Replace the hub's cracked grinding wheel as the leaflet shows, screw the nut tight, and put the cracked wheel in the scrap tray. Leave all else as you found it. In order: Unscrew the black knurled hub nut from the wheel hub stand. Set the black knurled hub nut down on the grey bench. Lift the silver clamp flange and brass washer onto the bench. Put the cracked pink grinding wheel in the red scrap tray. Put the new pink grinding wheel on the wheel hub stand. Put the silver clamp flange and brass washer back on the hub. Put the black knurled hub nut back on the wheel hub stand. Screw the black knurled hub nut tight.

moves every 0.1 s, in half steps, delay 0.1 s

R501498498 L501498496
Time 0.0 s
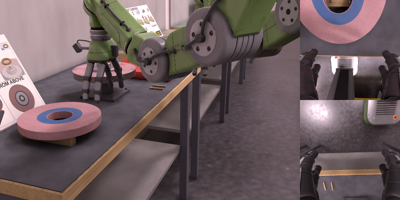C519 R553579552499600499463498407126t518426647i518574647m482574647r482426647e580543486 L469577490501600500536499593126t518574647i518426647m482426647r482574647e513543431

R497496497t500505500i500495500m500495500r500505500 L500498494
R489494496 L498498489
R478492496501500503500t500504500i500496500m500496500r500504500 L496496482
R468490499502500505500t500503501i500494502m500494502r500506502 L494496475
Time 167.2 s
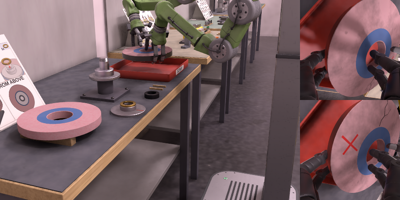C519 R492586695521584450531446422079t518452647i518548647m482548647r482452646e551519700 L506585657480584550467446578080t518548647i518452646m482452646r482548647e577569589

hold
R505490487t500519498
L499486508i500523498
R507492488 L499488508m500509500
R507494486r500508500e497502497 L500488506e483504511
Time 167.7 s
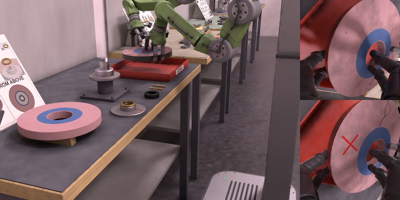C519 R492586695521584450531446422079t519452647i518548647m482548647r482452646e551519700 L506585657480584550467446578080t518548647i518452646m482452646r482548647e577569589

R505494485e499502497 L500488506
R505494487e497504497 L500490506
R505494487e498502499 L500490506499502502500
R505496487e499502497 L500492506
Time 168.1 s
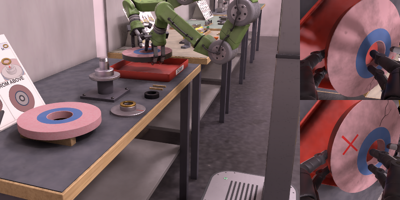C519 R492587695521584450531446422079t519452647i518548647m482548647r482452646e551521700 L506587657480584550467446578080t518548647i518452646m482452646r482548647e577571589

R505496487r500507500e499504497 L500492506
R507496486e497508497 L500492506
R507496486t500518499e497508497 L500492506
R505498487e498504499 L500494506
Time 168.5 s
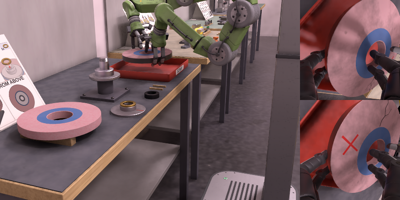C519 R492589695521584450531446422079t519452647i518548647m482548647r482452646e552522700 L506588657481585549467447578080t518548647i518452646m482452646r482548647e577572589

R505498487e496506499 L500494506
R505498487e499506497 L500494506
R505498487e499506497 L500494506
R507500488e497508497 L500496506
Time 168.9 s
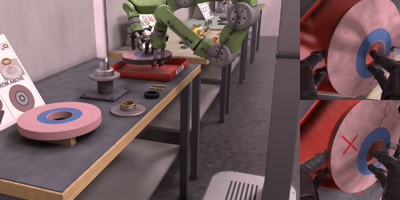C519 R492590695521584450531446422079t519452647i518548647m482548647r482452647e551524700 L506590657481585550467447578080t518548647i518452646m482452646r482548647e577574589

R507500488e497510497 L500496506
R505498487e499508497 L500496506i500523497
R505498487t499518499e499506497 L500496506
R505500485e497508497 L500496506
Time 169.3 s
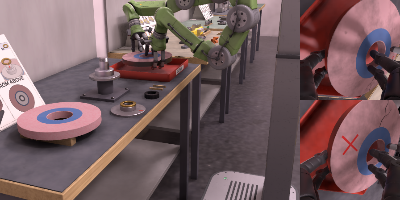C519 R492593695521584450531446422079t519452647i518548647m482548647r482452647e551527700 L506593657481585550467447578080t518548647i518452646m482452646r482548647e577577589

R507500486e497510497 L500496506i500523498
R507500488e497510497 L500494506
R505500487r500507501e496508499 L500494506
R505500487e498506499 L500496506i500523499
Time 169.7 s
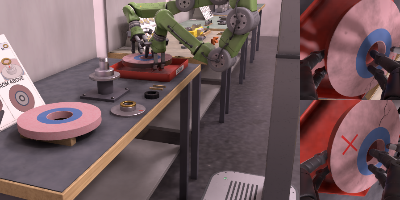C519 R492595695521584450531446422080t518452647i518548647m482548647r482452647e551529700 L506595657481585550467447578080t518548647i518452646m482452646r482548647e577579589

R505498487e497506497 L500496506m500510500
R505498487t500518498r500507500e499506497 L500494506
R507498488e497508497 L500494506
R507498488e497508497 L500494506i500524499
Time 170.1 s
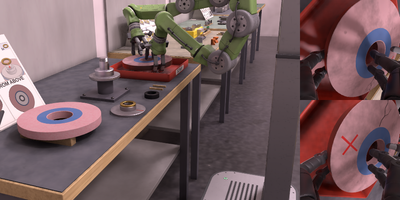C519 R492597695521584450531446422080t518452647i518548647m482548647r482452647e551531700 L506597657481585550467447578081t518548647i518451646m482452646r482548647e577581589

R505498487e497506497 L500494506
R505498487r500508499e498504499 L500494506
R505496487e497504497 L498492506
R507496488e497506497 L499492504i500525499
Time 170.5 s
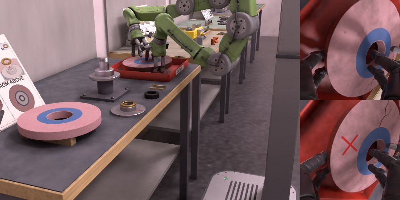C519 R492599695521584450531446422080t518452646i518548647m482548647r482451647e551533700 L506599657481585550467447578081t518548647i518451646m482452646r482548647e577583589

R507496488t501519499e497506497 L501492504
R505496487e498502499 L500492506m500510501
R505494487e496502499 L500492506
R505494487e497502497 L500490506
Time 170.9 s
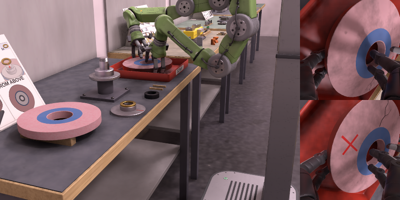C519 R492601695521584450531446422080t519452646i518548647m482548647r482452646e551534700 L506600657481585550467447578080t518548647i518452646m482452646r482548647e577584589

R505494487t499519499e497502497 L500492506
R505494487e497502497 Li500524499
R507496498500500500500e499494502 L503498499500500500500m500509500
hold
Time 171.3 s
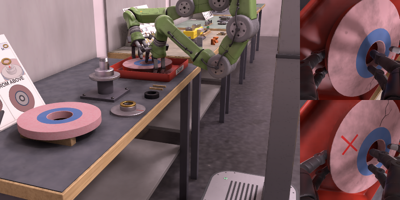C519 R492602695521584450531446422080t519452647i518548647m482548647r482452646e551535700 L506600656481585549467447578079t518548647i518453646m482453647r482548647e576585590

Li500521499
R503490491t500515499 Li500518499m500504500
Li500517499
Rr500505500 L502492505i500516499m500503500
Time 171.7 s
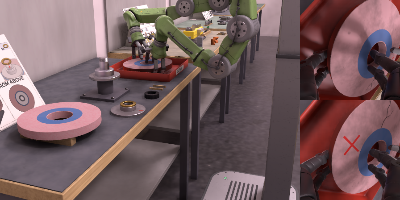C519 R493602696521584450531446422077t518454647i518548647m482548647r482454646e551534700 L506601656481585549467447578076t518548647i518457647m482456647r482548647e577585589

R502490490501502503500t500514499 L503490503499502502500i500515499m500502500
R501490492503504503500r500504500 L505490504499504502500i500514499m500501500
R501490492503502503500t500513499 L506488502499504502500m500500501
R503490492503502503500t500512499r500503500 L504490501497502501500i500513500m500499501
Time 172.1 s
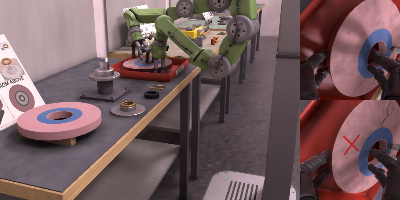C519 R492602696520585451531447421077t519455647i518548647m482548647r482454647e552536700 L507601656481585549468448579076t518548647i518456647m482456647r482548647e577585589

R502488494r500502500 L502490501i500513500m500499500
R501488496504500501500t499511499 L503490499497500501500i500512500m500498500
R501488496504500501500r500502500 L503492499496500501500i500512499m500498499
R501488498t499510499 L503492499m500498499
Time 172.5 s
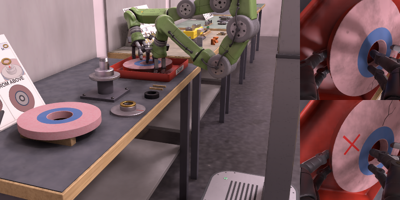C519 R492602695519585452531448420077t519455647i518548647m482548647r482454647e552537699 L507601656481586548468449580077t518548647i518455647m482455647r482548647e576585590

R503488499505500504500t500509499r500501500 L503490497496502499500i500511499m500497500
R503488499 Li500510499m500497500
R501488496506500502500t500508499r500501500 L501490496497500501500i500509499m500497500
R503492497r500501500 L503492499496500501500
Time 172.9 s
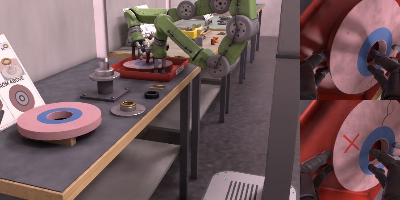C519 R492602696518587454532451419076t518455647i518548647m482548647r482454647e553538699 L507601655483587546468450581079t518548647i518453647m482452647r482548647e576584590

Rt500506500r500499500 L503492499i500510499
R503496499502502501500t500505500r500498500 L501492498496500501500
R504496499504502501500t500504500 L501492496496500501500
R504496499504500501500t500503500 Li500509499
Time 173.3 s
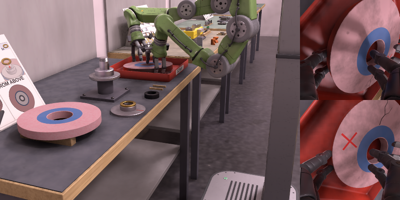C519 R491602696517588455532452418075t518456647i518548647m482548647r482453647e553538699 L507601655483588545467452581079t518548647i518454647m482452647r482548647e575584591

R504496499504500501500t500501500 L504492495494500500500
L504492495
R504498499502500501500t500499500 Li500509498
R504498501504500501500t500498500 L503492497494502500500
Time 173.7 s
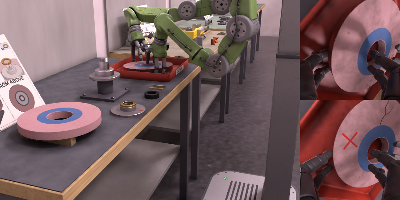C519 R491602696517589457532454417075t518457647i518548647m482548647r482452647e554539698 L508601654483588544467453582080t518548647i518452647m482451647r482548647e575584591

R504498501t500497500
R504496501502500501500t500496500 L503492499494500498500m500502500
R504496501502500501500 L504500499m500502500
R501498503 L503502499496500499500
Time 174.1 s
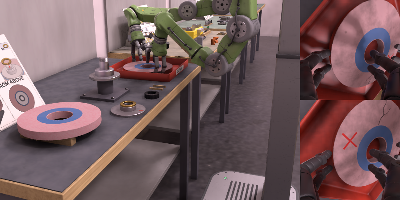C519 R491601697516590459532456416078t518454647i518548647m482548647r482452647e554539698 L508599654484590542467455583079t518548647i518453645m482451647r482548647e574583592

R502500501504500501500 L503502499496500499500i500508500
R502498501 L503500497496500499500i500507501
R504498501501500503500 L505500498i500506501
R504496501501500503500 L505502498496500499500i500505501
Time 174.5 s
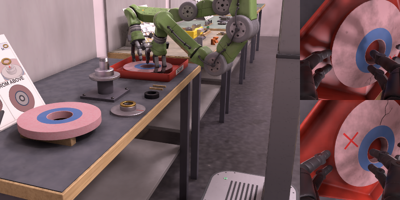C519 R491602697515591461533458415079t518453647i518548647m482548647r482452647e554540697 L508599654484591539467458584077t518548647i518455646m482452647r482548647e573583592

R503498499502500501500 Li500504501
R503498499 Li500502501
Li500501500
Li500499500
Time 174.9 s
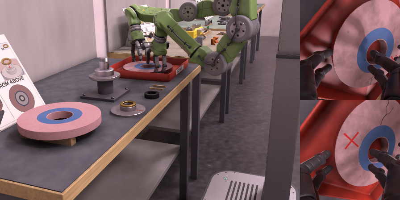C519 R491602698515591462533459415079t518453647i518548647m482548647r482452647e555540697 L508600653485591538466459585076t518548647i518457647m482452647r482548647e573583593

R503496499
R503494499 L503496499i500499500
R503488499 L503492499i500498500
R503484499 L503488499i500497500
R504480499 L503484499
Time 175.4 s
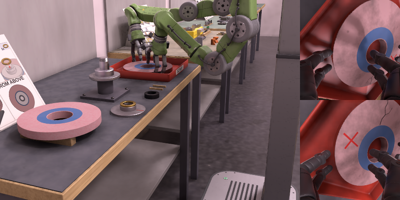C519 R491600698515591462533459415079t518453647i518548647m482548647r482452647e555539697 L508599653485591538467459585077t518548647i518455647m482452647r482548647e573582593

R504474499 L503480499i500498500
R504470501 L501478498
R502464501 L501474496
R502460501 L503470497
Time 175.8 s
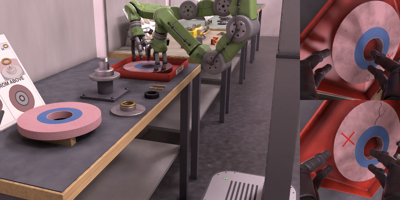C519 R491596698515591462533459415079t518453647i518548647m482548647r482452647e555538697 L508595653485591538467459585079t518548647i518453647m482452647r482548647e571581594

R504458499500502500500 L503470497500502500500
R509460499500506500500 L503470499502508501500
R516464497498514499500 L501470496503516499500
R521466495496522499500 L499470496503522499500
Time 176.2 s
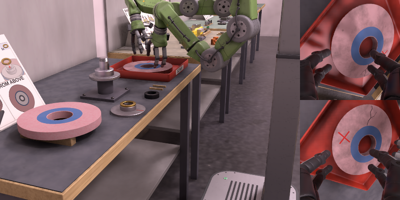C519 R492586698513591461530459414079t518453647i518548647m482548647r482452647e557534697 L508588653486591539470458586080t518548647i518453647m482452647r482548647e568578595

R527470495496526499500e534502500 L498470495503524499500e486490503
R532474494496526499500 L496470492504526501500
R534480493496524501500 L493470489502526501500
R537484492496524501500 L490474486503526499500
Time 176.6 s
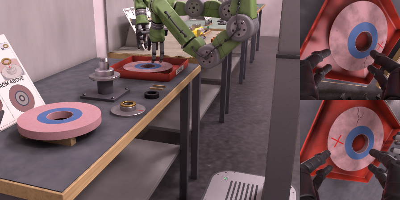C519 R496581697506590458515457411079t518453647i518548647m482548647r482452647e563536697 L508583652493590543484456589080t518548647i518453647m482452647r482548647e565575595

R539488491496526499500 L488476487504526499500
R540490489496526499500 L486480484504526499500
R539490491494524498500 L483480481502526501500
R541490492494524498500 L483482481502524501500
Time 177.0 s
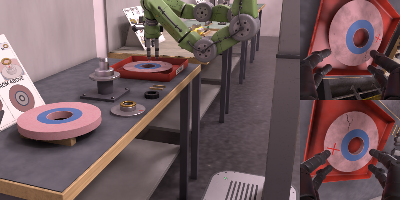C519 R504578695496589455496455411079t518453647i518548647m482548647r482452647e576543694 L505578649504589546504454589080t518548647i518453647m482452647r482548647e560565594

R541490492496526499500 L483484483504524499500
R539490491496524499500 L483486481504524499500
R533492491496522499500 L483488483502522501500
R529492491496520499500 L486490484502520501500
